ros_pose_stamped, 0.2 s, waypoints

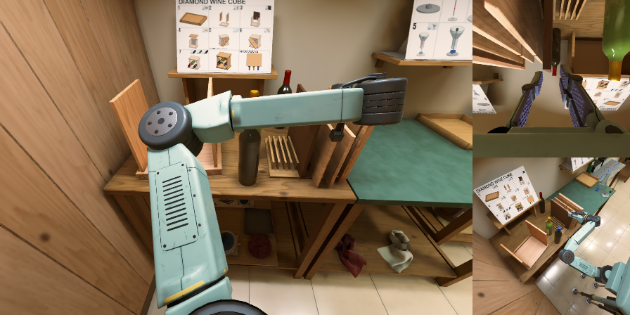R 723 -315 295, 90 -16 -40, 17 99 -2, 31. Base. Camera 241 -10 510, 78 -9 -63, -11 -99 0
pose: {position: {x: 0.7231, y: -0.3154, z: 0.2948}, orientation: {x: 0.064, y: 0.836, z: -0.054, w: 0.543}}
gripper: {position: 0.0309}
base: {forward: 0.0000, left: 0.0000, turn_left: 0.000}

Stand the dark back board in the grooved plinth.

pose: {position: {x: 0.7299, y: -0.3172, z: 0.2458}, orientation: {x: 0.063, y: 0.816, z: -0.055, w: 0.572}}
gripper: {position: 0.0280}
